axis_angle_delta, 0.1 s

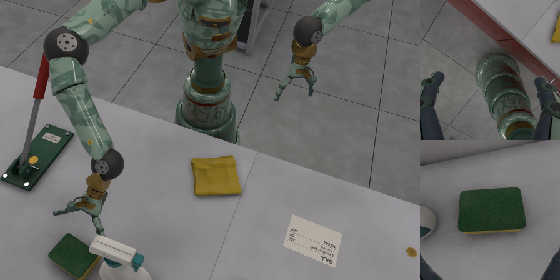R 442 -504 79, 42 -61 -67, -82 -57 0, 83, tips 0 -73 80, 0 72 81. L 329 91 171, 20 -7 -98, -18 -98 4, 83, tips 0 47 97, 0 -47 97. Camera 804 -387 825, -53 27 -81, 40 91 4

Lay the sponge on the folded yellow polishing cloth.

right position: 0.5 -0.8 -1.7; thumb: 0.0 0.7 0.6; index: 0.0 -0.7 0.6
left position: 0.0 0.0 0.0; thumb: 0.0 -0.1 0.0; index: 0.0 0.0 0.0
